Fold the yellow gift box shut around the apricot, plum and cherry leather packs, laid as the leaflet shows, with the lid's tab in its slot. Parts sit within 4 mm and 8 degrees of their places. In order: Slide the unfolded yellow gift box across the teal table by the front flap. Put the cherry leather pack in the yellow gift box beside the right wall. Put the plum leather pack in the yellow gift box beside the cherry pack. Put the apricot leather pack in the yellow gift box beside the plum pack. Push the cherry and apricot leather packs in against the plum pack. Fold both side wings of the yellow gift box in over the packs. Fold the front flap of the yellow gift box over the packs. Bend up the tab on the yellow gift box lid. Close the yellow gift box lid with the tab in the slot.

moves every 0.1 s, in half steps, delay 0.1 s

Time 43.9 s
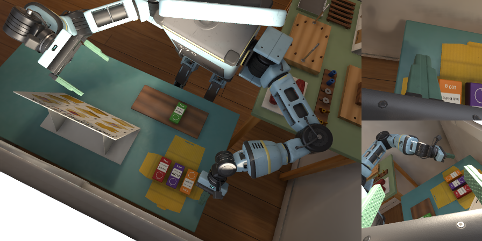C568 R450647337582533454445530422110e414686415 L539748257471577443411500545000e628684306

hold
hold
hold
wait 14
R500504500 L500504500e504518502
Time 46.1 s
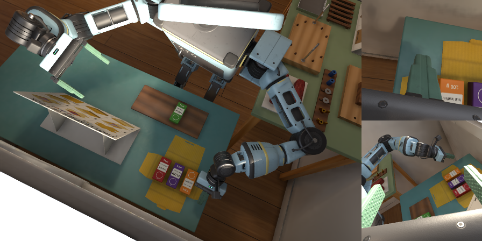C568 R450653337582533454445531423110e413693414 L539754258471577444411500545000e630705308

R502530504498500500500e496538498 L498526498498500500500e498606516
R502514504e496522498 L498512498e494584516
R502500504 Le494550512
L500498498498500500500
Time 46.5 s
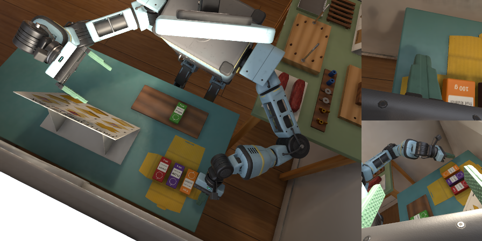C568 R450659337582533454444530422110e412698413 L540759257471577444411500546000e629720311

hold
hold
R502504498500502500492
R510518490502508504500 L500500504
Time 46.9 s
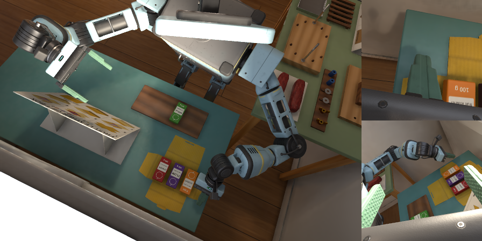C568 R450658337582533454444530422110e412698414 L540759257471577443411500546000e629723312

R522534481506518508484 L500500508
R535554469510530512500 L500504510500498500500
R543568461514540514484 L502504512
R547576459516544516500 L502504514500498500500
